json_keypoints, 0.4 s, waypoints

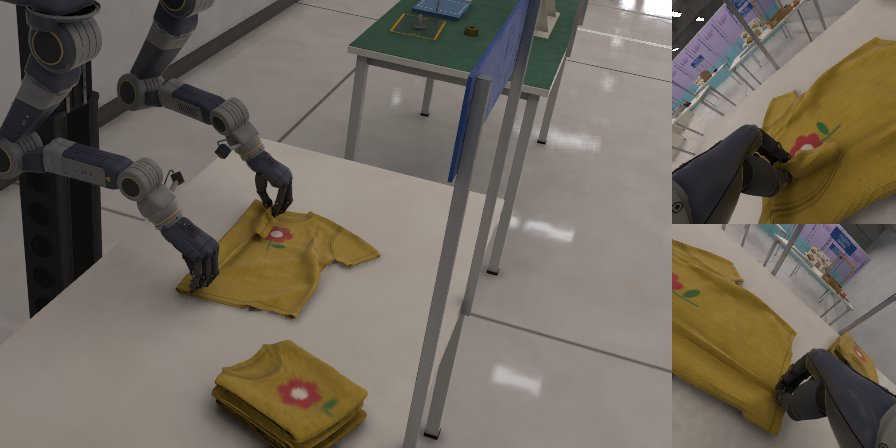R 363 -181 34, 5 1 -100, 99 10 5, 0, tips 15 46 122, 20 56 126, 4 53 125, -13 49 121, -28 51 109. L 365 136 40, 5 0 -100, -99 -10 -5, 0, tips 11 -46 122, 23 -52 126, 4 -55 126, -12 -47 122, -27 -49 109. Base. Camera 1102 -1484 1051, -29 82 -50, 91 39 11
{"right": {"points": [357.2, -182.2, 154.1, 353.6, -182.5, 33.7, 373.4, -180.5, 34.8], "thumb": [15.3, 45.9, 122.0], "index": [19.9, 56.3, 126.0], "middle": [4.2, 53.2, 124.8], "ring": [-12.6, 48.7, 121.3], "little": [-27.9, 50.6, 109.4]}, "left": {"points": [359.0, 136.4, 160.3, 354.8, 135.3, 40.0, 374.7, 137.4, 41.0], "thumb": [11.0, -45.6, 121.9], "index": [23.0, -51.8, 125.6], "middle": [4.0, -54.6, 126.3], "ring": [-12.1, -47.3, 122.0], "little": [-27.4, -49.4, 109.2]}, "base": [0.0, 0.0, 0.000]}

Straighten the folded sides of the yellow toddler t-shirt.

{"right": {"points": [358.7, -181.4, 155.6, 356.0, -181.8, 35.2, 375.9, -179.7, 36.4], "thumb": [17.2, 54.9, 117.0], "index": [19.9, 48.3, 122.0], "middle": [4.3, 53.2, 123.8], "ring": [-13.6, 55.7, 122.3], "little": [-28.9, 56.6, 110.4]}, "left": {"points": [361.6, 135.2, 161.2, 358.4, 135.1, 40.9, 378.3, 137.1, 42.0], "thumb": [17.0, -55.6, 116.9], "index": [21.0, -46.8, 121.6], "middle": [4.0, -52.6, 123.3], "ring": [-13.1, -54.3, 123.0], "little": [-29.4, -56.4, 110.3]}, "base": [0.2, 0.0, 0.000]}
